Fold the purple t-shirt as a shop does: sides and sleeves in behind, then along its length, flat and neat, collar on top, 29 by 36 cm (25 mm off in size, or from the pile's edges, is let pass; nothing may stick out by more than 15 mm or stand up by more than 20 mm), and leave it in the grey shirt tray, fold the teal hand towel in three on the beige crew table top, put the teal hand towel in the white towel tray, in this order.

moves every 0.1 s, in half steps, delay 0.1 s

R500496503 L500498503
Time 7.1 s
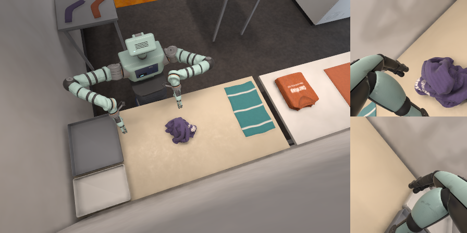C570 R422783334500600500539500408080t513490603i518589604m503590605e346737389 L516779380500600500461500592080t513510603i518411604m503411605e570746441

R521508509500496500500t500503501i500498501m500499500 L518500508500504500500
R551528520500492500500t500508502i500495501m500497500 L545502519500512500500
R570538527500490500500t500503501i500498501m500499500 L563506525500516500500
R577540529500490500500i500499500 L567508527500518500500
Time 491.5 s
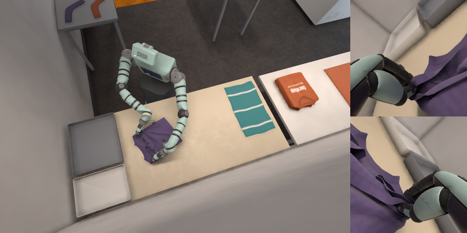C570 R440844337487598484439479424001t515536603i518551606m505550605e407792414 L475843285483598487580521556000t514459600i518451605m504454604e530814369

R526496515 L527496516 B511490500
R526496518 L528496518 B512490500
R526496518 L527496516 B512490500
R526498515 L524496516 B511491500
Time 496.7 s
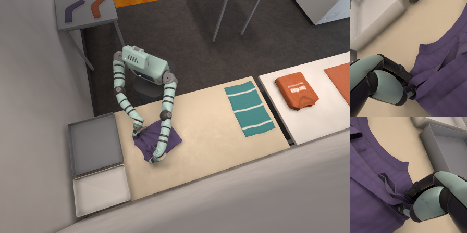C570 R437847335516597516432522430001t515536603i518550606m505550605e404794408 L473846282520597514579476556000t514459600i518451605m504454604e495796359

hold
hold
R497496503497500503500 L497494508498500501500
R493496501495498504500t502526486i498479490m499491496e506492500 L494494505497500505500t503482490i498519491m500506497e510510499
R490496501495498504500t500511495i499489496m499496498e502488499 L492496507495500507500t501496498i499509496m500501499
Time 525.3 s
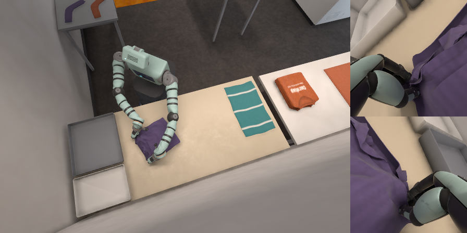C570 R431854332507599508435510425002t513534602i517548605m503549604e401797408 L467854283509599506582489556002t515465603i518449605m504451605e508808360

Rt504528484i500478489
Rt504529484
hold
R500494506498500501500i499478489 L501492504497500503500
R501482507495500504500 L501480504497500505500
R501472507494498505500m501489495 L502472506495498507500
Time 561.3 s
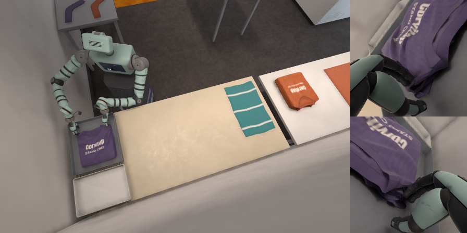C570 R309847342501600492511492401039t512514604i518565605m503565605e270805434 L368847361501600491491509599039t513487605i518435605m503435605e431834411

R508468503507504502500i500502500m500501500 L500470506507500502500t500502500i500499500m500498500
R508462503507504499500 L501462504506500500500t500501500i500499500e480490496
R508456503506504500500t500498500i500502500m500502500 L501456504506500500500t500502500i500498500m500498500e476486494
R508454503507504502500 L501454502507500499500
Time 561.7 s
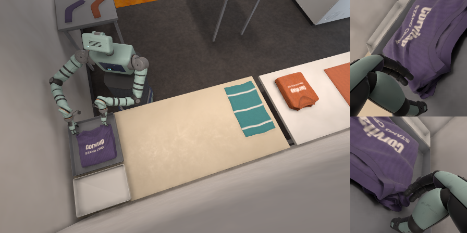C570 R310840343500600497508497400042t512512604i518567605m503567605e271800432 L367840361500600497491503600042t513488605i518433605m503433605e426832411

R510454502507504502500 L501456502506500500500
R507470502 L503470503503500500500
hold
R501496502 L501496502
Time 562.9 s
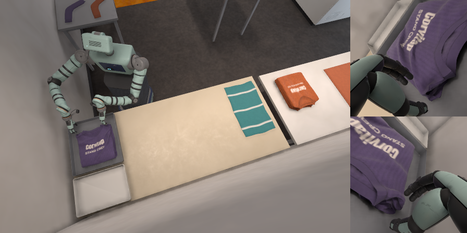C570 R311834343500600500506500400044t512511604i518568605m503568605e271797430 L367834361500600500491500600044t513489605i518432605m503432605e422831411

R498510476499496498500t501501500i500499500m500499500 L501514483497498500500m501500500
R498514473497494500500 L502518480497498500500t500494500i500503500m501501500
R499514474496492501500 L503518482497498500500t500498500i500502500m500502500
R499512480496494501500 L503516485497498500500t500494500i500504500
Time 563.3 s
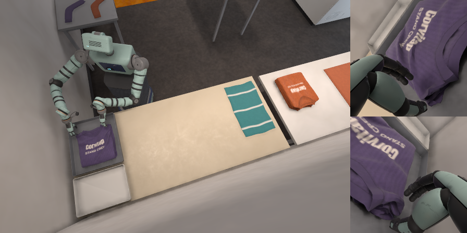C570 R310837337500600498510498401042t513512604i518567605m503567605e275799427 L367838357501600498489502599039t513486605i518435605m504433605e425829408

R500512484494494500500t500501500 L501516489496498501500t500501500i500501500m500502500
R500512487496494498500 L501514492496496501500t500501500
R501512492497494500500 L503514495
R500512494 L503516497
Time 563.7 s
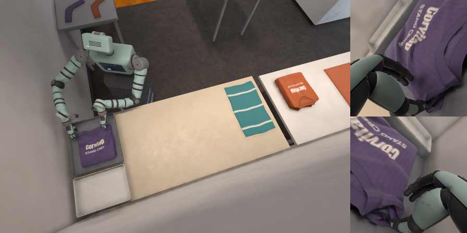C570 R310841333501600496515496401042t513512604i518567605m503567605e276801426 L367843354501600496487504599038t513486605i518436605m504435605e427829408

R500512497 L502516499498500501500e512496492
R500512500 L503514500e512496492
R501512502 L504512499
R501512502 L503512500500500500500
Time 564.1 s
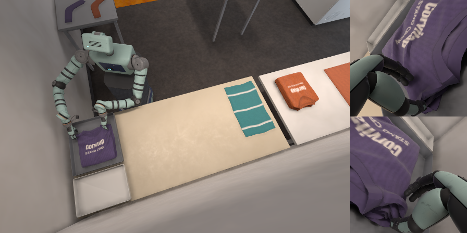C570 R309845333501600496515495401042t513512604i518567605m503567605e277803426 L367846353500600495487505599038t513486605i518436605m504435605e429829407

R500514500 L501512502
R502514499 L501512502
R503512500 L504512502
hold
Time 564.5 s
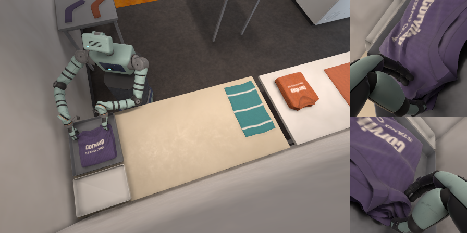C570 R309848332501600496515496401042t513512604i518567605m503567605e278805426 L367850353501600495487505599038t513486605i518436605m504435605e430830407

R503498503
L501496502
hold
Rt500502500i500498500m500497500 Lt500498500i500502500m500502500
Rt500505500i500497500m500498500 Lt501493499i500504500
R503496500t501515498i499490499m500495499 Lt500498500i500502500
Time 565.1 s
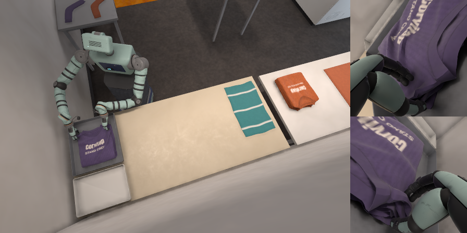C570 R309849332501600496515495401040t513513604i518566605m503565605e278805426 L367850353501600495487505599036t513485605i518436605m504436605e430830407

Rt500503500i500498500m500499500 Lt500492498i500505499m500503499
Rt499497500 Lt500502500i500499500m500501500
Rt499496501i500501501m500498501 Lt500500501i500501500m500502500
Rt500502500i500498500m500499500 Lt500498500i500502500
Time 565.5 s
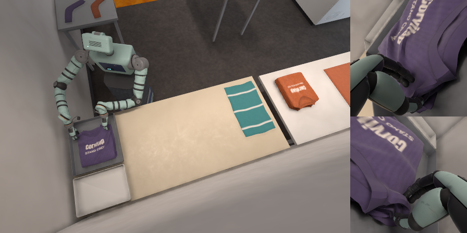C570 R309849332501600496515495401033t513518604i518562605m503564605e278805426 L367850353501600495487505599029t513481604i518439605m504438605e430830407

Rt500500501i500499500m500498500 L503498500t501486497i500509498m500504499
R503496500 Lt502477493i499515496m500507498
Rt500499500 Lt500504501i500498501m500500501
Li500492502m500498501
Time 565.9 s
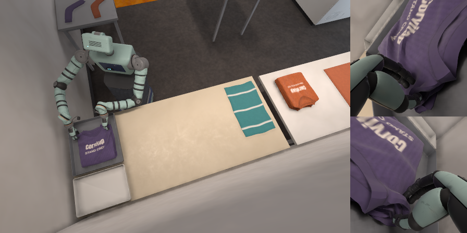C570 R309849332501600496515495401031t513517605i518561605m503561605e279805426 L368850353501600495487505599008t514467601i517449603m504443604e430830407

Rt500502499i500498500m500497500 Lt499513503i501492502m500499501
Rt500505499m500499500 Lt499504501i500499500
Rt501513497i500493499m500496499
Rt500502500i500499500m500499500
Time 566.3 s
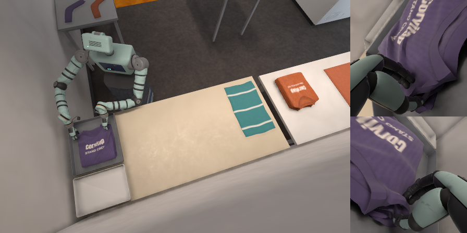C570 R309849332501600495515495401023t513523604i518559605m503559605e279805426 L368850353501600495487505599024t513479605i518442605m504442605e430830407

Rt501508498i500494499m500496499 Lt500497500i500502500m500502500
R501494502t499496502i500500501m500499501 Lt501493499i500503500m500501500
R503494500t500504499i500496499m500498499 Lt502481494i500510497m500505498
Rt501515495i499489497m500494498 Lt503473489i500517494m500509497
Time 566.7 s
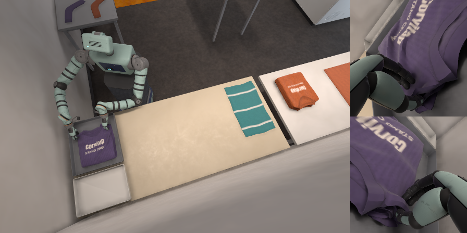C570 R309848332501600495515495401018t513525604i518555605m503557605e279805426 L368850353501600495487505599014t513472603i517446604m504444605e430830407

Rt500497500i500501500m500499500 Lt502479491i500513495
Rt499495502i500502501m500500501 Lt501486494i499510497m500506499
Rt500497502i500501501m500501501 Lt501486493i499511496m500504499
Rt501514495i500490497m500496498 Lt501488495i499511497
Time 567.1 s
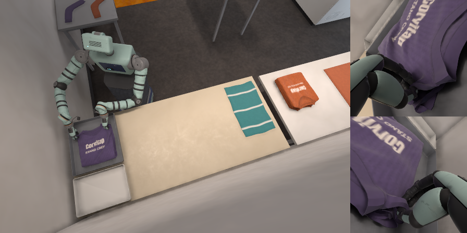C570 R310848331501600496515495401015t513526604i517554605m503555605e279805426 L368850353501600495487505599000t514462600i518450603m504451603e430830407

Rt503527488i499482493m500491496 Lt500493498i500508498m500502500
Rt503526487i499483492m501490496 Lt500492497
Rt504522488i500484493 Lt500492497m500502500
Rt505523488i501483493m500493498 L503496500t501490496i499510496m500504499
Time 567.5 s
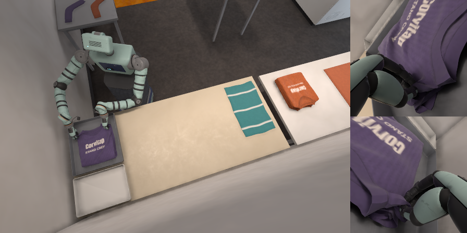C570 R310848331501600495515495401000t511536601i514548603m504550603e279805426 L368850353501600495487505599000t514462601i518451604m504452604e430830407

R501496502t506523487 Lt502481490i499516493m500507497
Rt505524486i501481491m500491497 Lt502480489i499517493
Rt503525486i497481491 Lt502481490
Lt502480488i495516492m501507497
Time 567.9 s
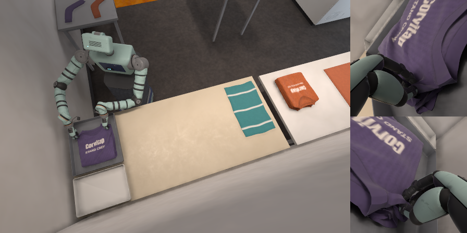C570 R309848331501600496515495401000t513536602i519548604m503548603e279805425 L368850353501600495487505599000t515460601i524454604m503454603e431829407

Rm501491496 Lt503478487i492516493m501508497
Rt505526485i499479490 Lt503477486i494517491
Rm501491496 Li497519490
Lt505477486i497520490m501509496
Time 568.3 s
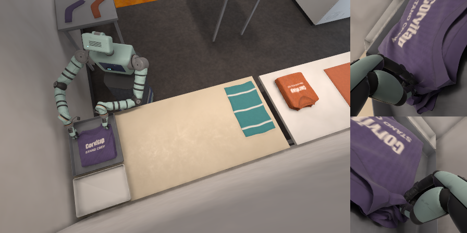C570 R309848331501600495515495401000t513536602i517548605m503548604e279805425 L368850353501600495487505599000t512458600i518452605m503454604e430829407

Rt505527484i499479489m501490496
R503496500
R503494500494500500500 L504494502494500500500t505477486i498522489m500510495
R504490502490500498500i498478489 L503490500492500499500
R504484499490500498500 L503486497492500499500
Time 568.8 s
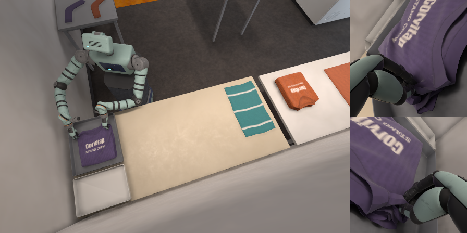C570 R310848331501600493515493401000t513536602i518548605m503547604e278805426 L368850352501600493487508599000t512458601i518452605m503454605e431830407

R505480496490500498500 L505480493489500499500t505477485m501511494
R505478493490500501500t504528484 L505474490489500499500i498523488
R505474490490500501500 L507470489490500498500
R505468490490500498500 L507466486489500499500
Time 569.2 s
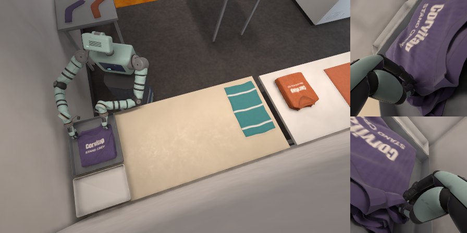C570 R310844329502599484515484402000t514537602i519547605m504546604e278805427 L369845350502599484487516598000t512458601i518452605m502454604e432828406

R505468490490500498500m500491495 L507466486490500501500e507482484
R503478495t504528483i497477488 L505476493494500500500
R503490500m501491495 L504490499
hold
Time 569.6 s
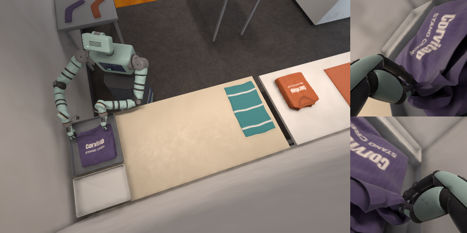C570 R311840327504598480515480403000t514537602i519548605m503545603e277804427 L369840347503598479488521597000t512458601i519452605m502454604e432826404

hold
hold
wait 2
R503494500498500501500 L503496500
R506486492494500500500 L505486490496500501500
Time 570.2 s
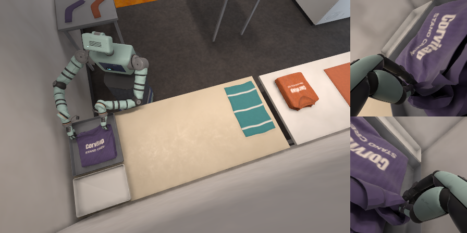C570 R311840327503598480515480403000t514537602i519548605m504545603e277804427 L369840347503598479488521597000t512458601i519452605m502454604e432826404

R507476484490500498500 L510476481492502499500
R509474479489502499500 L513472475489502499500
R509474479489502499500 L513470475489500499500
R509472479489502499500 L513472475489502499500
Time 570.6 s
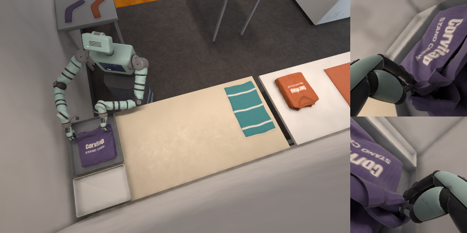C570 R312835323504596474514473405000t514537602i519548605m504545603e279804425 L371836342503596473488527596000t512458601i519452605m502454604e435823401

R507470478489502499500 L513470475489502499500
R507470478489502499500 L512470477489502499500
R509472479490502498500 L512472477489502499500
R510472478489502499500 L512470477489502499500
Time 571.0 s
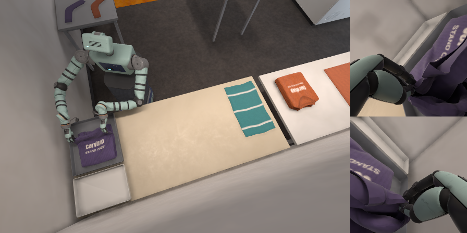C570 R314830317505594466512465407000t514537602i519548605m504545603e282803422 L374830336504594465490535593000t512458601i519452605m502454604e438819398

R509470477489502499500 L512470477489500499500e513472484
R510470478489500499500 L510470475490500501500e513472484
R510470478489500499500 L510468475490502501500
R509468477490502501500 L512470477489502499500
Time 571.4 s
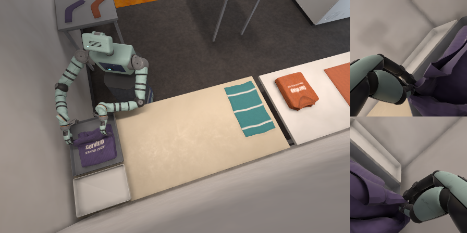C570 R315824311506591459512458410000t514537602i519548605m504545603e285802419 L376824330504591458491542590000t512458601i519452605m502454604e440814395

R510468475492502499500 L510470475489502499500
R509468477490500498500 L510470475492502499500
R510468478489500499500 L510468475492502499500
R510468478490500501500 L510468475490502501500
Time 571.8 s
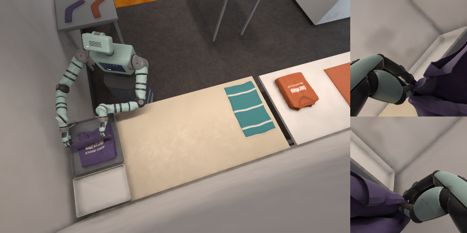C570 R317817305507588452511452413000t514537602i519548605m504545603e290800416 L378818324504588452493548587000t512458601i519452605m502454604e442809393

R510468475492500499500 L510466478490502501500
R510466475490500498500 L510466475490500501500
R509466477490502501500 L512468474490500501500
R512466477490502501500 L509468477490502501500
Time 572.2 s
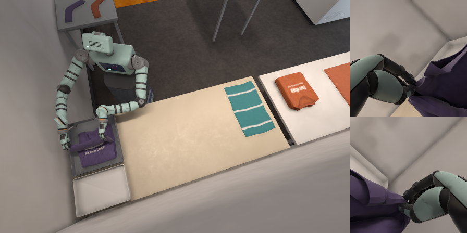C570 R319811299507584446510446416000t514537602i519548605m504545603e295796412 L380811317504584446494555584000t512458601i519452605m502454604e443805391

R512466477489500499500 L510466475492502499500e505470490
R510466475490500498500 L510466475492502499500
R507466478492500499500 L510468478490502501500t506476485
R507478489 L505478488
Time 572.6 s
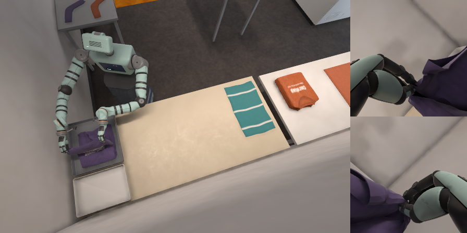C570 R321803291508580440510440421000t514537602i519548605m504545603e302791408 L382803311503579439495561579000t512458601i519452605m502454604e445800390

L503490497497500500500
hold
hold
hold
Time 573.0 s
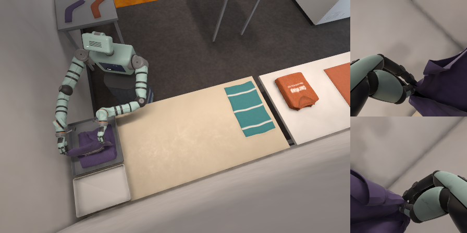C570 R321802291508579440510439421000t514537602i519548605m504545603e302790408 L382802310503579438495562579000t512457601i519452605m502454605e445799390

hold
R502498509 Li497523488
hold
R504496507
hold
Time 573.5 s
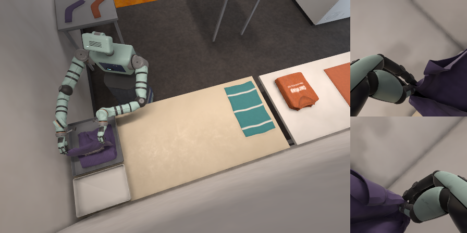C570 R322803291508579440510439421000t514537602i519548605m504545603e302791408 L382802310503579438495562579000t512457601i519452605m502454605e445799390

R502496506
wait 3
R501496507 L500496506 B501500500
R500496513 L499496508 B502501500
R499498514 L499498511 B504502500
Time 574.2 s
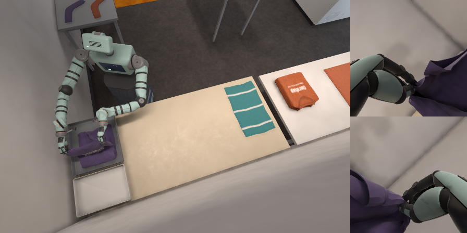C570 R322803291508579440510439421000t514537602i519548605m504545603e301791408 L382802310503579438495562579000t512457601i519452605m502454605e445799389

R500498516 L499498514 B506503500
R499498517 L497498515 B507503500
R498496520 L497498518 B508503500
R495496525e476508512 L497496524 B509504500
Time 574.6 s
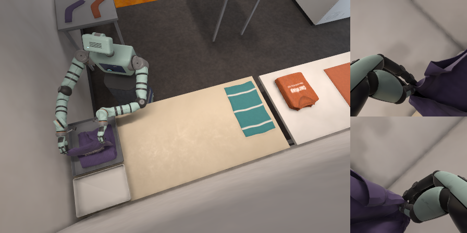C570 R322803291508579440510439421000t514537602i519548605m504545603e298794407 L382803310503579438495562579000t512457601i519452605m502454605e446801387

R495496528e475508514 L495496525 B510505500
R495498528e478510514 L495496525 B512505500
R498496528 L495496528 B513505500
R493498529500500500500 L493498529 B513506500
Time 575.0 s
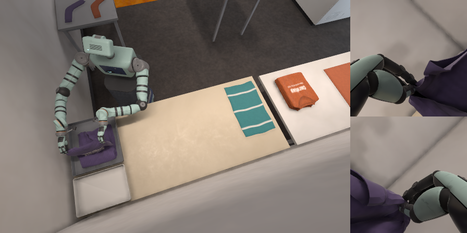C570 R322803292508579440510439421000t514537602i519548605m504545603e293796405 L382802310503579438495562579000t512457601i519452605m502454604e447804382

R493496532 L493498532e497506503 B513506500
R495496534 L495496534 B514506500
R495496534 L495496534 B515507500
R496498532 L493498532 B515507500
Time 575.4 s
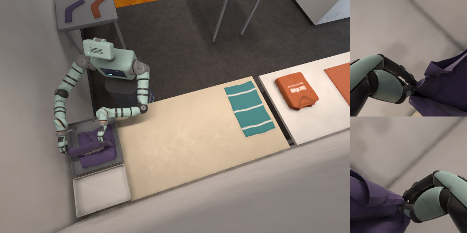C570 R322802292508579439509439421000t514537602i519548605m504545603e289799403 L382802311503579438495562578000t512457601i519452605m502454604e448806376

R493500532 L493498529 B515506500
R493498532 L493498532 B514506500
R493494532 L492496533 B514506500
R495494534 L493496532 B514506500
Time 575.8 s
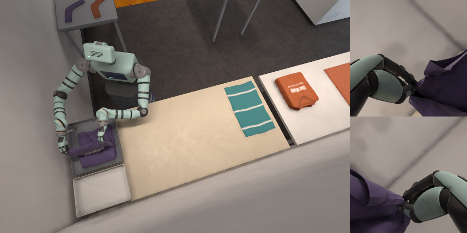C570 R322803292508579439509439421000t514537602i519548605m504545603e286801401 L382803310503579438495562579000t512457601i519452605m502454604e448810371

R493496529 L495498528 B513506500
R495498525 L495496528e491506502 B512506500
R495496525 L497496527e493504504 B511505500
R497496524 L497496524e491506505 B510504500
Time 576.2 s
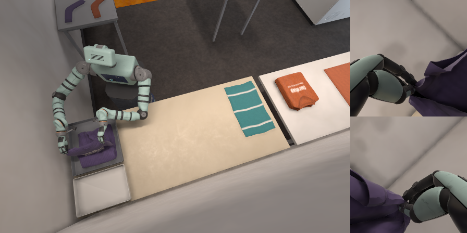C570 R322803292508579439509439421000t514537602i519548605m504545603e283802400 L382803310503579438495562579000t512457601i519452605m502454604e448813367

R497496524 L495496522 B509504500
R498498520 L497498518 B508504500
R499496514 L499498514 B507503500
R499496511 L500496513 B505502500
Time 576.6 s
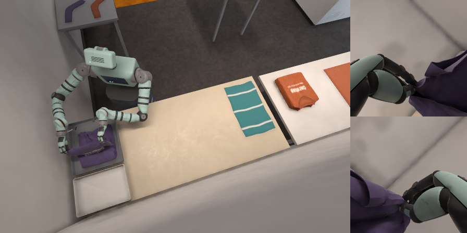C570 R322803292508579439509439421000t514537602i519548605m504545603e282803399 L382803310503579438495562579000t512457601i519452605m502454604e447815364

R499496511 L499496511 B504502500
L499496508
hold
R503496503
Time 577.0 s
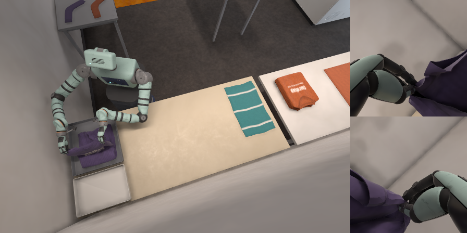C570 R322803291508579440509439421000t514537602i519548605m504545603e282803399 L382803310503579438495562579000t512457601i519452605m502454604e447815363

L503496503
hold
hold
hold
hold
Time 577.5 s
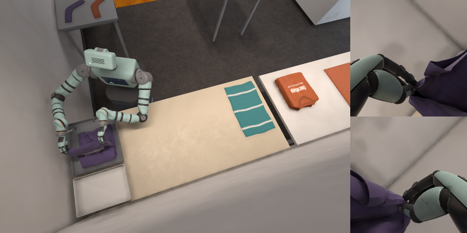C570 R322803292508579440510439421000t514537602i519548605m504545603e282803399 L382803310503579438495562579000t512457601i519452605m502454605e447815363

hold
R507482486 L507482486
R512468468 L512468468
R514464461497500500500 L514464461498500501500
R514464464 L514466464497500500500
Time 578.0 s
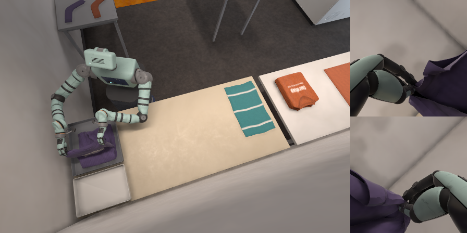C570 R324798286508579439509439422000t514537602i519548605m504545603e285800393 L384798304503579438495562578000t512457601i519452605m502454605e448811361

R511462467 L512466468
R511462470496500501500 L511464470e513462484
R511464472 L512464471498500501500
R509464474 L511464472496500501500
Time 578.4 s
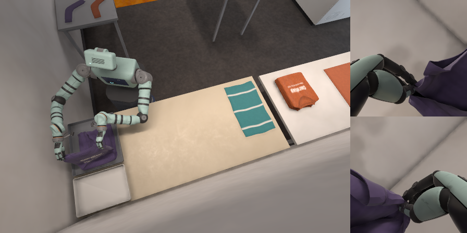C570 R326791278508578438510437423000t514537602i519548605m504545603e291795387 L386791297504578438495563578000t512457601i519452605m502454605e450803358

R509464477 L510464475
R510464478497500500500 L509466479
R508464482 L508466482
R507464484 L508466482
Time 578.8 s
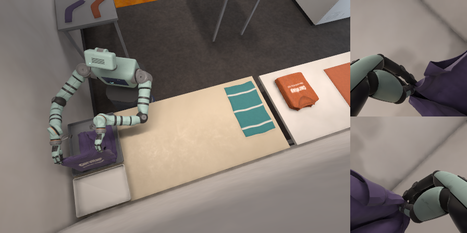C570 R327784272508577437510437423000t514537602i519548605m504545603e296789382 L388784291504577436495564577000t512457601i519452605m502454605e450798356

R507466486497502500500 L507466486497502500500
R507466489 L508466488
R507464489498500501500 L507466489
R507466489 L507466489e499470496
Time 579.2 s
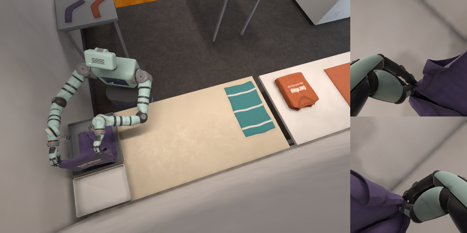C570 R328777268508577436510436424000t514537602i519548605m504545603e300784379 L389777287503577436496564576000t512457601i519452605m502454605e450793355

R507466489 L507466489e499468496
R505466490 L507466489
R506468492 L505466490
R505466493 L505466493
